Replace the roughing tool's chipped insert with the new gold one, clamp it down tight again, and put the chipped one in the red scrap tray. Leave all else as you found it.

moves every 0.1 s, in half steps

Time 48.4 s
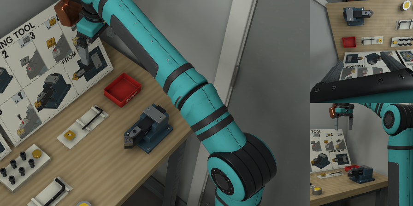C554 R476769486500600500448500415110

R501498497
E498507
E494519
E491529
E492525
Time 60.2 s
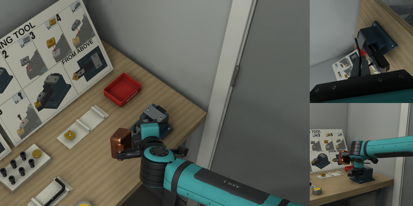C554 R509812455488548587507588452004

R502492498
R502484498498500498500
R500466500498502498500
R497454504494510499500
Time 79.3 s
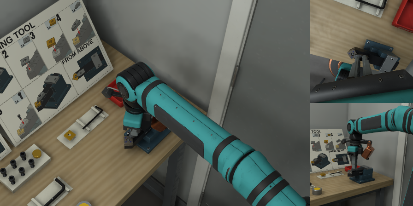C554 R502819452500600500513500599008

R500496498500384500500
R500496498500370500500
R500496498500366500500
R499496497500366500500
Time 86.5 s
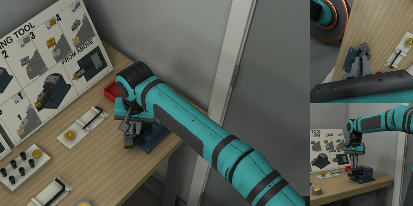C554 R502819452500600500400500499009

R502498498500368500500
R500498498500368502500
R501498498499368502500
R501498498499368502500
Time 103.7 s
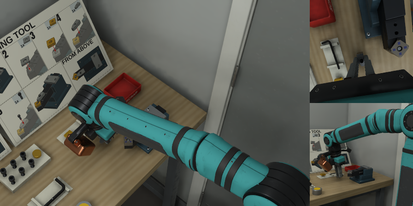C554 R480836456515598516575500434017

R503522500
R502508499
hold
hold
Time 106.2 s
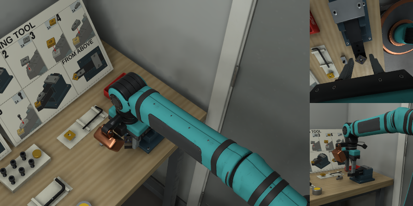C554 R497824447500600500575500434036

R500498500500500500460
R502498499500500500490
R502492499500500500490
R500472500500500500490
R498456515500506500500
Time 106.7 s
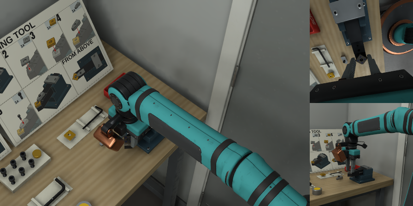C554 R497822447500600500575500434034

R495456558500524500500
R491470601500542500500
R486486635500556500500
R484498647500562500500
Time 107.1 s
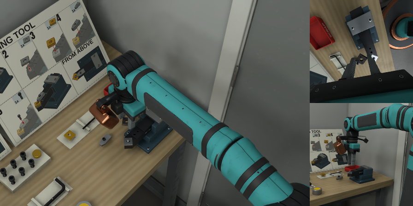C554 R495816462500600500560500420034

R486510649501564498500
R485520650503564499500
R487528646503564499500
R491534635502560501500
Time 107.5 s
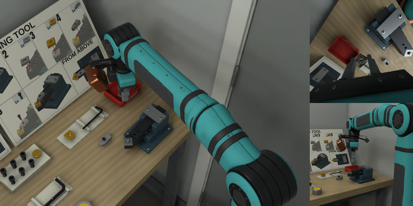C554 R492819489500600499523499403034

R496546602502546500500
R499552566502530500500
R500546530
R500530508502506500500
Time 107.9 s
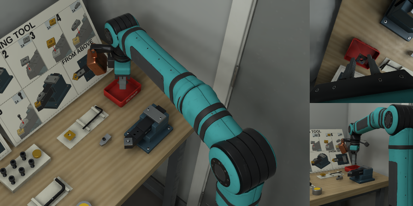C554 R492828504500600499501499400034

R500514498
hold
hold
hold
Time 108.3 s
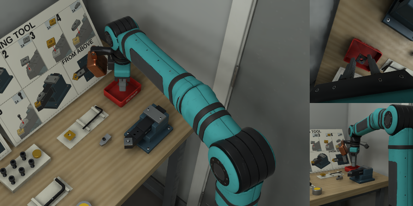C554 R492830504500600500500500400034

R502520494
R502538492
R502546492
R500534496
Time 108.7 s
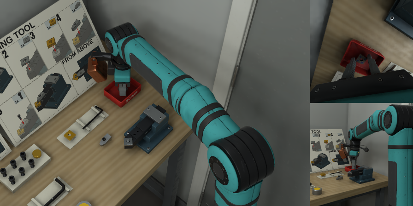C554 R492837503500600500500500400034

hold
R500504496
hold
hold
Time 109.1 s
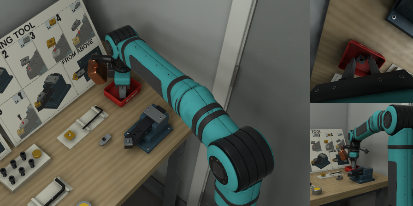C554 R492839503500600500500500400034

hold
R502498498500500500514
R502498498500500500508
hold
hold
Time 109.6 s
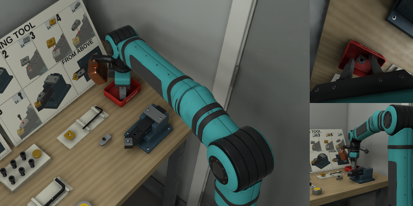C554 R492839503500600500500500400042

R500492498
R500470498
R498446498
R494424492
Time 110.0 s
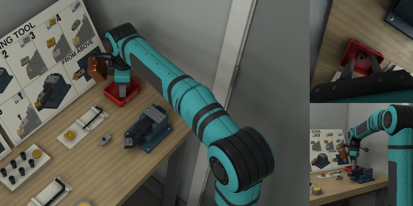C554 R492835503500600500500500400042

R484420480500498500500
R456442448500496500500
R426474418500492500500
R405496395500490500500
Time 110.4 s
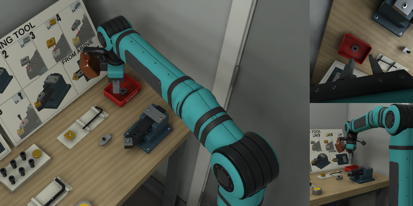C554 R485824496500600500503500400042

R401502387500490500500
R401504386500490500500
R403506384500490500500
R404506385500490502500
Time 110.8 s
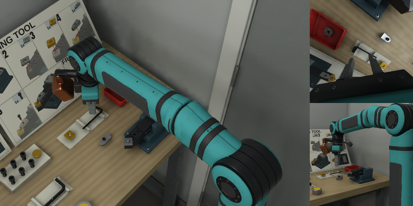C554 R467825476501600501509501400042

R410508389498490502500
R429520412
R451532438498496502500
R476538469
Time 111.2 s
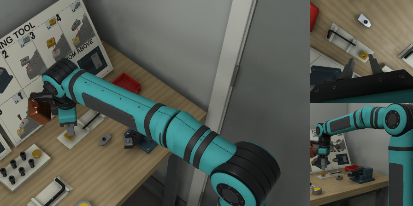C554 R453829460501600500514500401042

R492530487500498502500
R500518498
hold
R502500498
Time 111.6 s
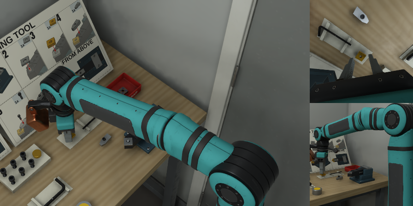C554 R452833458500600500514500401042

hold
hold
R504508501500502500500
R506516503500504500500
R506520503500504500500
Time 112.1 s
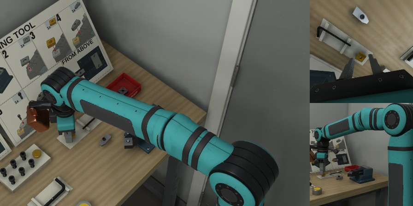C554 R453835458500600500513500401042

R504516503
hold
hold
hold
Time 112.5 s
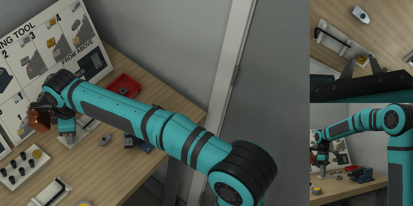C554 R453837459500600500512500401042

R502498498500500500460
R500500498500500500460
R500500498500500500460
R500498498500500500490
R500496498500500500490
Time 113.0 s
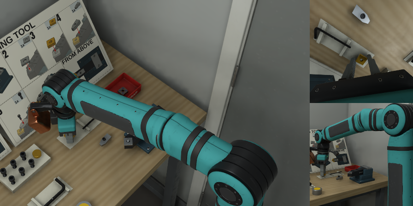C554 R453837459500600500512500401034

R502482498500500500490
R504462499500498500500
R523434493500484500500
R546418486500470500500
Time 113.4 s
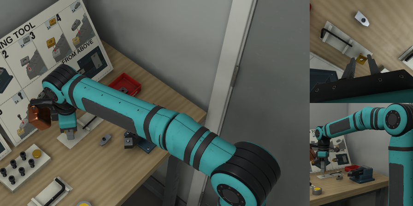C554 R455830458501600500518500402034

R576412477500456500500
R598420472500448498500
R618444467501444498500
R627470465501444496500
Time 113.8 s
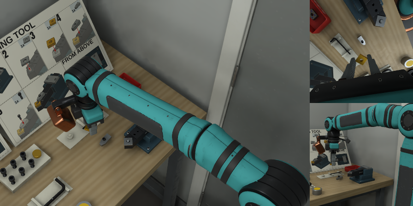C554 R473817453500600501548500412034

R633490465502446496500
R625502468501448498500
R604510472501458498500
R576516479501468498500
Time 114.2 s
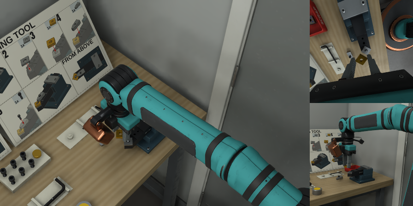C554 R494818448500600502572501431034

R545520488
R521520497
hold
R502504499
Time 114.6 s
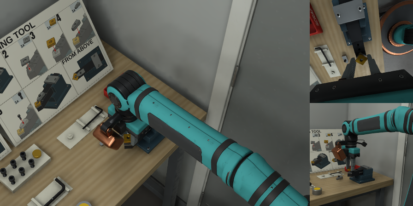C554 R497821447501600502575500434034

hold
hold
R502502499500498500500
R502506499497498500500
R502508499
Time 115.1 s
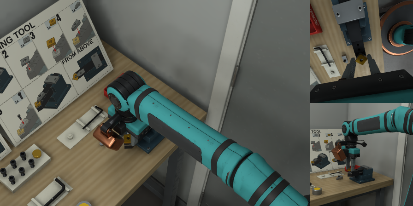C554 R497822447501600502576500435034

R502508499
R502508499
R502508499
hold
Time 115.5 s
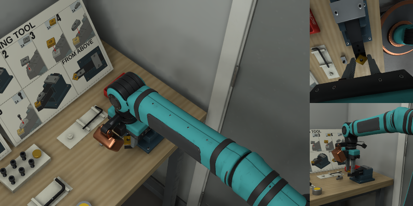C554 R497824447501600501576499435034

R502502499
hold
hold
R502500499500500500514
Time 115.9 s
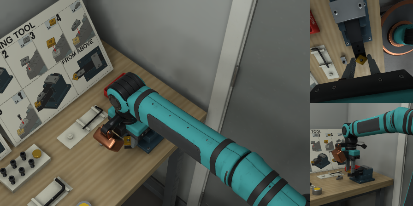C554 R497824447501600501576499435034

R502500499500500500509
hold
hold
R500486500
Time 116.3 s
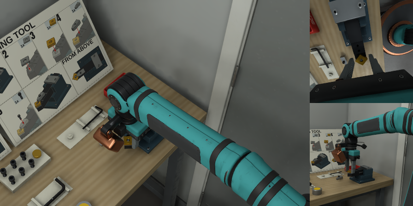C554 R497824447501600501576499435043

R497464500502500499500
R474456509505500496500
R436466523509500492500
R408500537515500487500
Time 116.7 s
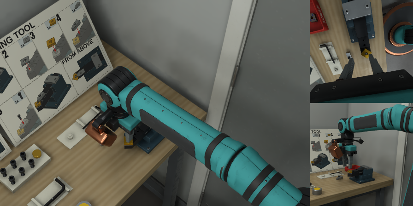C554 R491818449505600504576499435043

R405534540518500484500
R431558530520500486500
R466566516516500488500
R492560507512500492500
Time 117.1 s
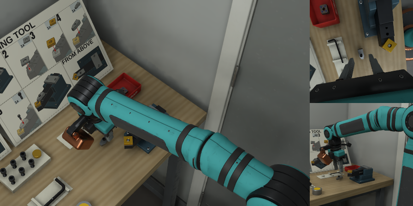C554 R479828455514598515576499435043

R504544502507500496500
R503524500
hold
hold
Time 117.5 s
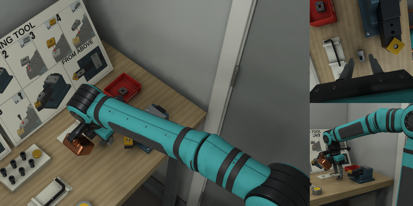C554 R479833455515597517576500435043

R502498499
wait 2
R503512500502500499484
R504526502
R505532503
R505524503503500500500
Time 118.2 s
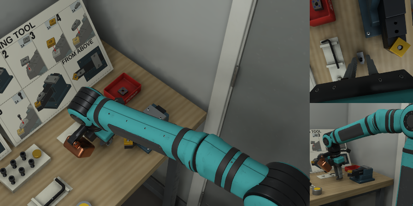C554 R480837455515597518576500435027

R504514502
hold
R502500499500500500500
hold
hold
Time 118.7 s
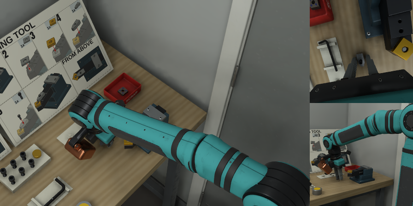C554 R480839456516597518576500435027

R500496500500500500472
hold
hold
R502498499
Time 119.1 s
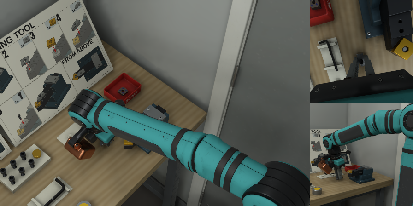C554 R480839456516597518576500435017

R502488499
R502468499498500501500
R502438499495500504500
R500410497491500508500
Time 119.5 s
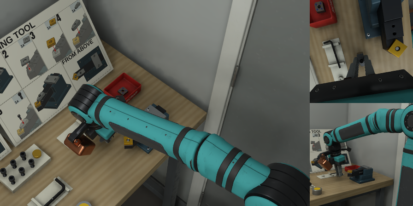C554 R480832456514598517576500435017

R512398495486500512500
R539402493483500514500
R573428490483500514500
R600460485483500514500
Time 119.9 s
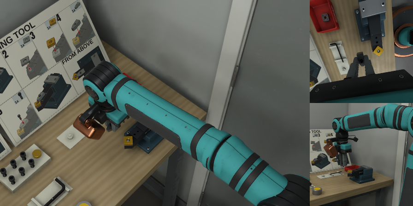C554 R488816455505600507576500435017

R602488484486502512500
R583504486491502508500
R553514491495500504500
R526518493
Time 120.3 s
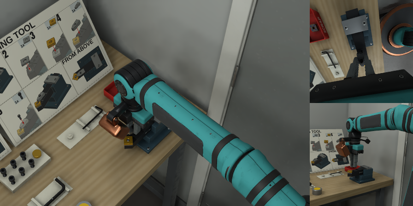C554 R501817452500600501576501435017

R509516495
hold
hold
hold
R502500499
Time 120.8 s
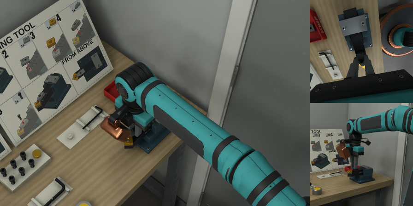C554 R502819452500600501576501435017

R502504499
R502506499
R502508499
R502508499
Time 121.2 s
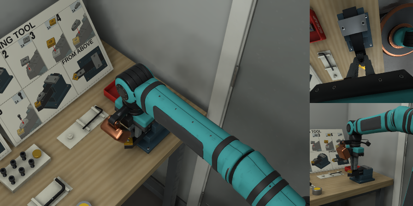C554 R502821452500600501576501435017

R502508499
hold
hold
hold
R502498499500500500515
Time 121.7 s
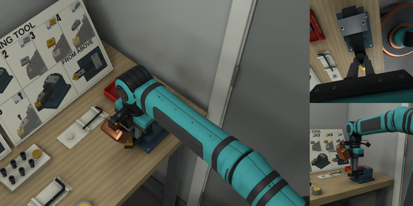C554 R502822452500600501576501435017

R502498499500500500506
hold
hold
hold
R502490499
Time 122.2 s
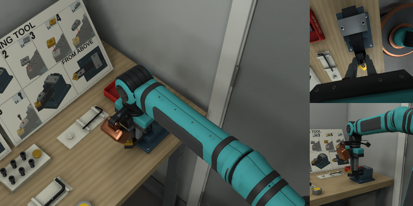C554 R502822452500600501576500435023

R502482499
R502478499498500501500
R503482497
R502488499
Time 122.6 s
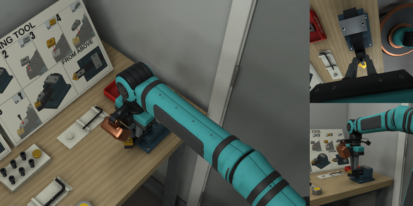C554 R502819452500600500576500435023

hold
hold
hold
hold
R502498499500530500477
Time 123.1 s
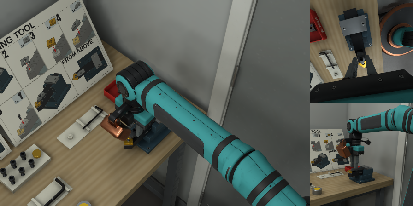C554 R502818452500600500576500435023

R502498499500562500500
R501500499500596500500
R501500498500614500500
R501500498500624500500
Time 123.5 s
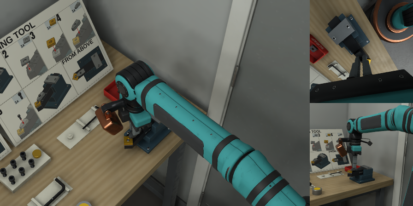C554 R502818452500600500535500406008

R501498496500628500500
R503498496500628500500
R502500498500628500500
R501500498500628500500
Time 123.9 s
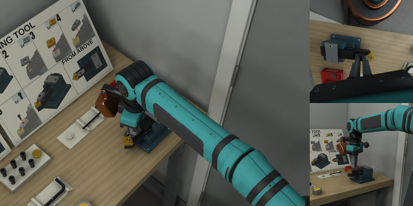C554 R502818452500600500457500410008

R501500497500628500500
R503500498500628500500
R503500497500628500500
R502500497500628500500
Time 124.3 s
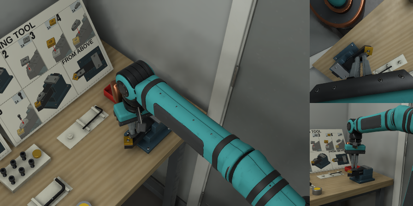C554 R502818452500600500405500469008

R501500496500628500500
R502500496500628500500
R502500498500628498500
R501498498498628499500
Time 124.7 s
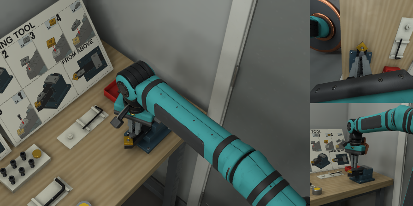C554 R502818452500600500412499547008

R503498496497628499500
R503500497500628500500
R503500497498628499500
R501500498498628499500
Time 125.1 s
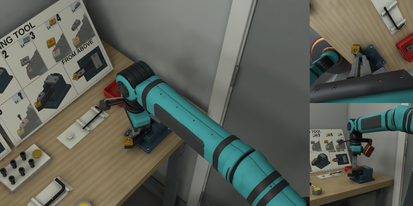C554 R502819452499600500473500596008

R501500498498630499500
R500498498498630498500
R502498498500622498500
R501498497500582500500
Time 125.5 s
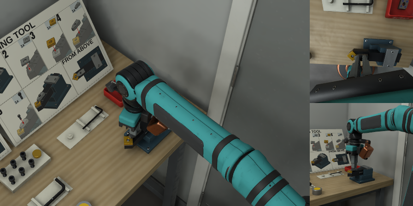C554 R502819452500600500550500586008

R502498499500540500500
hold
hold
hold
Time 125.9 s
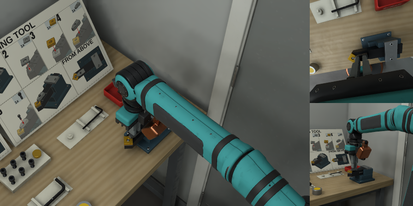C554 R502819452500600500565500576008

R502498499500472500514
R502498499498440501508
R500498497500406503500
R501498497501386502500
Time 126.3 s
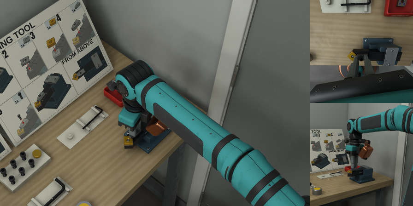C554 R502819452500600499539501592016

R501498497501376502500
R502498500500372500500
R500498500500372500500
R500498498502372500500
